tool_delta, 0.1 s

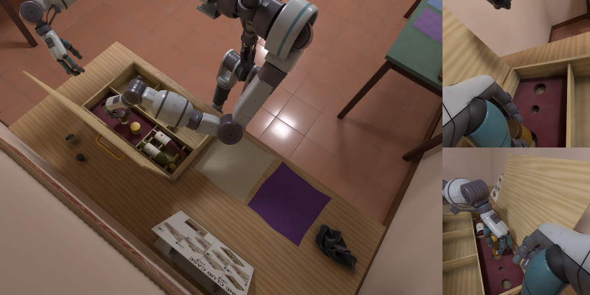R -571 1113 888, 41 91 10, 23 0 -97, 60, tips 21 18 153, 30 98 155, 6 98 155. L -397 1284 728, 1 100 0, 100 -1 3, 29, tips 22 -32 153, 30 -79 154, 6 -83 155. Base. Camera 2197, 7 91 40, 100 -8 0

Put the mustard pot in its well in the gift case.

R500500500t500500500i500500500m500499500 L501499505500500500485t500484496i499509497m500507498 B500500500
